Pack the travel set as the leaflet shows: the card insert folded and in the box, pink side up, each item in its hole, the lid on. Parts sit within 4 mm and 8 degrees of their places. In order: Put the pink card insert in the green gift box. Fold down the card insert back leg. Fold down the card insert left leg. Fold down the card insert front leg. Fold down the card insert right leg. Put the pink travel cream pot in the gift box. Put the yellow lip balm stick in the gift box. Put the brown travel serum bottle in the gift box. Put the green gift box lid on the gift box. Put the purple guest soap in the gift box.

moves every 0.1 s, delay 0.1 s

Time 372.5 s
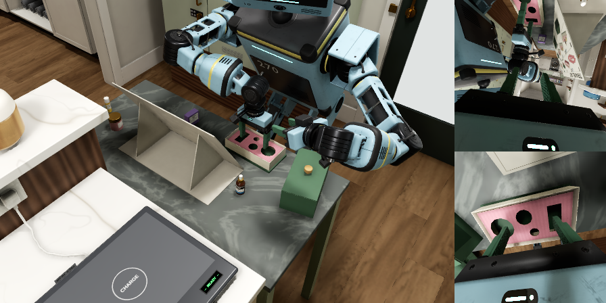C544 R525743515502600499422502563088e461677558 L541687470453542578414500448045e624700464

R487483509501501501503e490485510
R478483515501502501500
R471485520500503501494
R465490524501503501500
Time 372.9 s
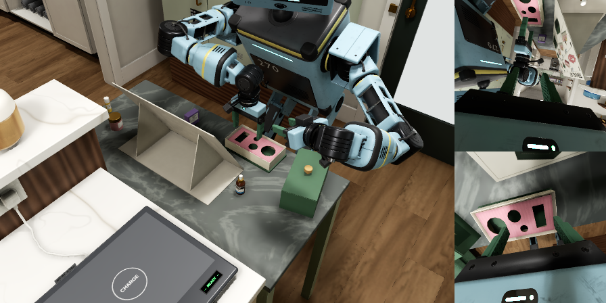C544 R516735521500600499424501565091e453671565 L541687470453541578414500448045e624699465

R462493526501502500492
R461495527500503500500
R461495527500503500500
R461495527501503500500e475496542
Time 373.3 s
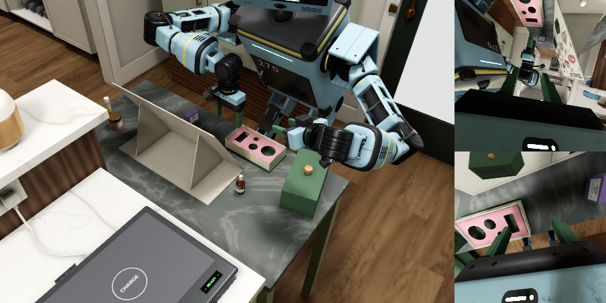C544 R502733531500600499426501568083e443670577 L541687470453541578414500448045e624699465

R461495527501503500497
R461495526500503501507
R461494525500503501500
R460496523501503500500e486501545
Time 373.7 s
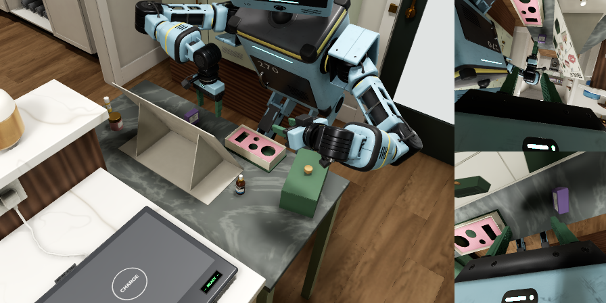C544 R484731542500600499429501571080e432670596 L541687470453541578414500448045e624700464

R458497520501504500500
R456498518500505500500
R456499517500505500496
R455499516500506501500
